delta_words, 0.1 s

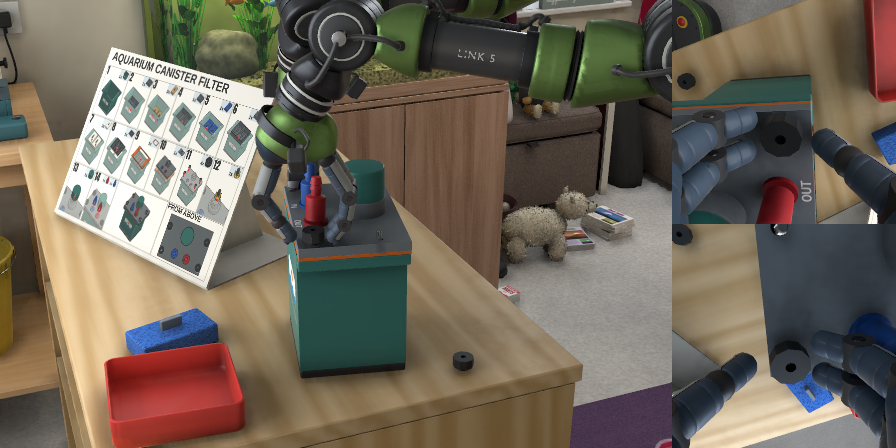R -56 464 1220, -3 99 -12, 16 -11 -98, 34, tips 0 -26 145, 12 25 147, -12 25 147. L -36 466 1046, 11 99 4, -99 11 6, 34, tips 0 26 146, 12 -25 146, -12 -25 147. Base. Camera 672, -1 40 92, 100 2 0

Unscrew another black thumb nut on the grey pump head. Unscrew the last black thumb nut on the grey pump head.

R near 1 close 7t500507500i500495500m500494500 L left 1 near 1 tipaway 0 close 7t500494500i500507500m500505500 B500500500
